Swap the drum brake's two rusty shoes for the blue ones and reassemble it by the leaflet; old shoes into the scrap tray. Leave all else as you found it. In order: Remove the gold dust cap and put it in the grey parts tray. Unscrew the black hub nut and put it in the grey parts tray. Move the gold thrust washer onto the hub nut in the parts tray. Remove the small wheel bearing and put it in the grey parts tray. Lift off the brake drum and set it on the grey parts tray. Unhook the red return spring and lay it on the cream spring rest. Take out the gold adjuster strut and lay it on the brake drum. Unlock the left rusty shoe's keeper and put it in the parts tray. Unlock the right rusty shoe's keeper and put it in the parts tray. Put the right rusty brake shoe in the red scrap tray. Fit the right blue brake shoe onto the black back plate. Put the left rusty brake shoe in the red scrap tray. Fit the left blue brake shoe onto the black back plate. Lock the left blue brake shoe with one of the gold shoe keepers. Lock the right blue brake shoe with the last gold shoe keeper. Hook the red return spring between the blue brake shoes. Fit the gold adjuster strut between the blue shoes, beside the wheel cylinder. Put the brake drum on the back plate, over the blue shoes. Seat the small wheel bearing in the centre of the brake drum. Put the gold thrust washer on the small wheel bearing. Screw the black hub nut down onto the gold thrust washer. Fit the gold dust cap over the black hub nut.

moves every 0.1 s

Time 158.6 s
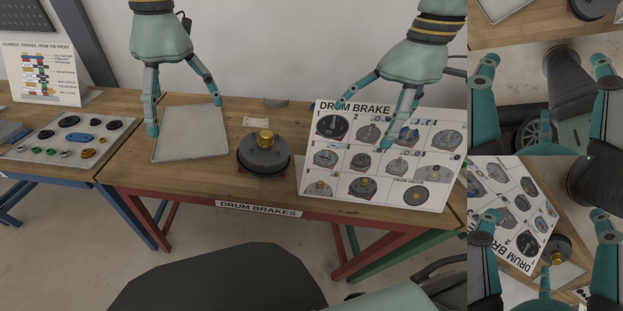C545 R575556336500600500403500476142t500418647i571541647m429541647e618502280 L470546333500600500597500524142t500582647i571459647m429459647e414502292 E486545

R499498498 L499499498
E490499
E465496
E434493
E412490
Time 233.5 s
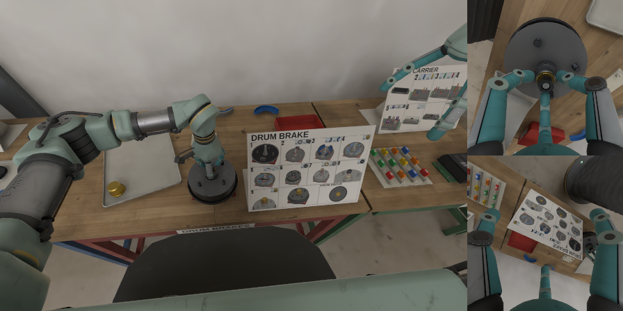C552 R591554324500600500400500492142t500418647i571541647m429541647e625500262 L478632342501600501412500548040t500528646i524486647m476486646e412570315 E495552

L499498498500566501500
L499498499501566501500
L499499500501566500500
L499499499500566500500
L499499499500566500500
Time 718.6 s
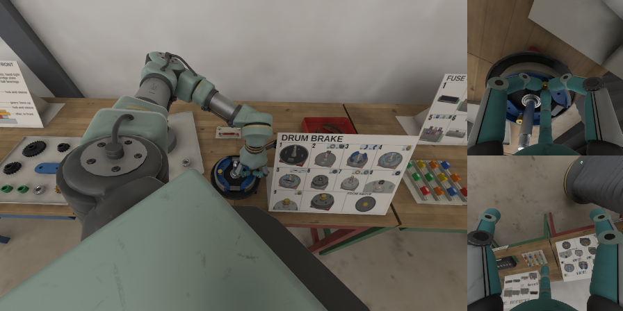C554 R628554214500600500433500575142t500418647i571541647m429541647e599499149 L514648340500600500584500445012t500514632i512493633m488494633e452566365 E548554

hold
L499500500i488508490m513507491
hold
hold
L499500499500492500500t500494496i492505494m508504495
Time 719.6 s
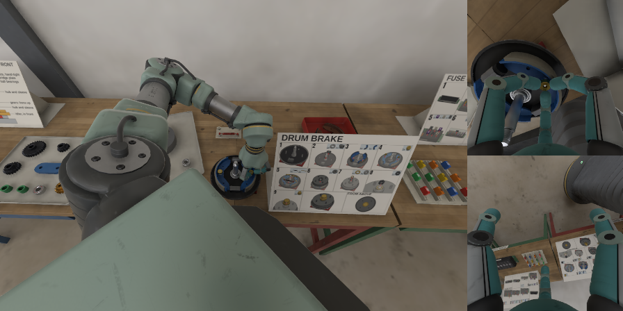C554 R628554213500600500433500575142t500418647i571541647m429541647e599499149 L514649340500600500600500495018t500518632i515492633m485493633e451569364 E548554

L499500499500449500500i504497500m495497500
L499499499500452500500
L499499499500466500500m499499500
hold
hold
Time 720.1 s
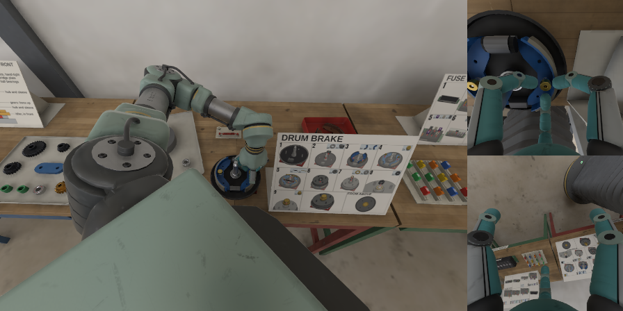C554 R628554213500600500433500575142t500418647i571541647m429541647e599499149 L514649340500600500588500547026t500521632i518489633m481490633e449573362 E548554

hold
hold
Lt500495500i495503499m505502499
hold
Lm505502500
Lt500496500i496503500m504502500
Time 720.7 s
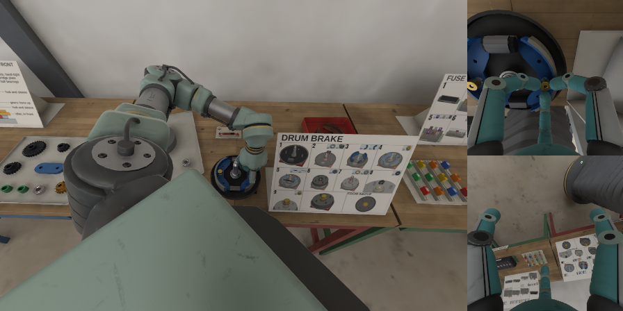C554 R628554213500600500433500575142t500418647i571541647m429541647e599499149 L514649340500600500588500547016t500516632i514492632m486492633e449573362 E548554

Li496502500m504503500
Lt500496500i496502500m504503500
Lt500502500i501500500m502501500
Lt500497497i495503496m505503496
hold
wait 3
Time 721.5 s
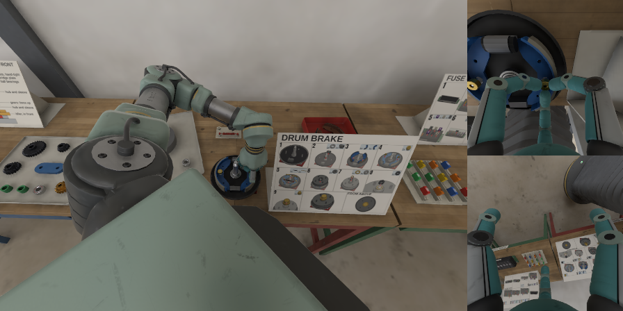C554 R628554214500600500433500575142t500418647i571541647m429541647e599499149 L514649340500600500588500547012t500515632i512493632m489493632e449573362 E548554

L499499500500507500500
L499499499500515500500
L499500499500522500500
L499500499500525499500
L499500499500526499500t500496498i494504496m506503496
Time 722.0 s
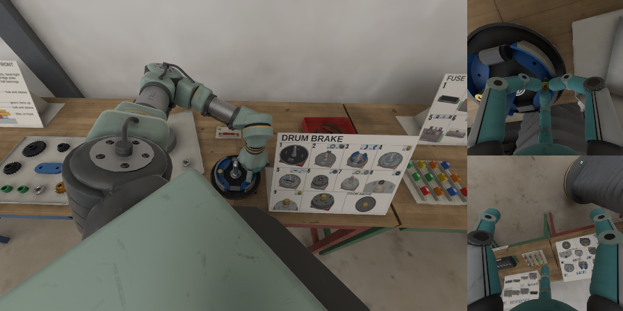C554 R628554213500600500433500575142t500418647i571541647m429541647e599499149 L514649340500600500598500522012t500515632i512493632m488494632e450572363 E548554

L499500499500526500500t500495498i493505496m507503496
L499500499500525500500t500494497m507504495
L499500499500525500500i492506495m508504495
L499500499500525500500t500494496i491506494m509505494
L499500499500526500500t500493496e506492503
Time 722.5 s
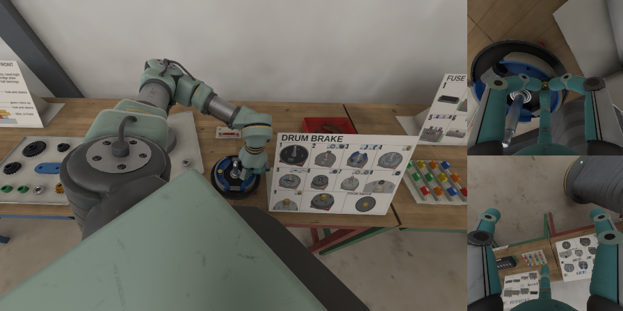C554 R628554213500600500433500575142t500418647i571541647m429541647e599499149 L514649340500600500599500483012t500515632i512492632m488493632e450570363 E548554

L499500499500526500500i490507493m510506493
L499500499500526500500t500492495i489508492m511506492
L499500499500525500500
L499500499500524500500t500491494i488508491m512507491
L499500499500517500500t500490494i487509490m513507491
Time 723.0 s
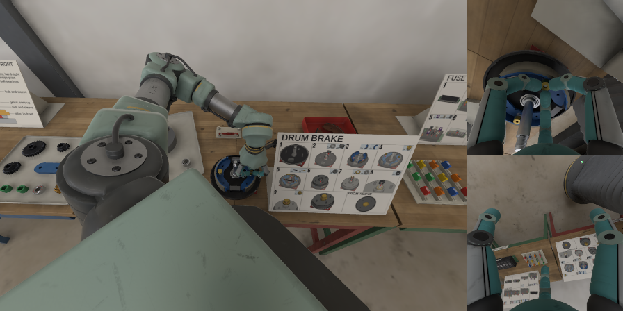C554 R628554213500600500433500575142t500418647i571541647m429541647e599499149 L514649340500600500585500448012t500515632i511492632m488494633e452566364 E548554

hold
hold
Li488511490m515506490
hold
hold
L499499499
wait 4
Lt500490493i489512489m516505489
hold
hold
